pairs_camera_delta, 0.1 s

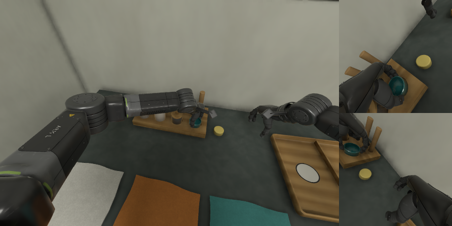R 365 56 638, 1 71 71, -11 -70 71, 66, tips 15 7 124, 23 87 126, 6 87 125, -10 40 66, -22 39 59. L 125 38 732, 0 70 71, -56 59 -58, 49, tips 15 -15 124, 23 -78 126, 6 -80 125, -11 -43 56, -22 -41 51. Base. Head 14 43. Camera 596, -1 -71 -71

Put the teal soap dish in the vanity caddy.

R: position x=+0 y=+0 z=+0 thumb thumb_x=+0 thumb_y=+0 thumb_z=+0 index index_x=+0 index_y=+0 index_z=+0 middle middle_x=+0 middle_y=+0 middle_z=+0 ring ring_x=+0 ring_y=+0 ring_z=+0 little little_x=+0 little_y=+0 little_z=-1 | L: position x=+0 y=+0 z=+0 grip=-2 thumb thumb_x=+0 thumb_y=+1 thumb_z=+0 index index_x=+0 index_y=+0 index_z=+0 middle middle_x=+0 middle_y=+0 middle_z=+0 ring ring_x=+0 ring_y=+0 ring_z=+0 little little_x=+0 little_y=+0 little_z=+0 | base forward=+0 left=+0 turn_left=+0.0 | head pan=-0.2 tilt=+0.0
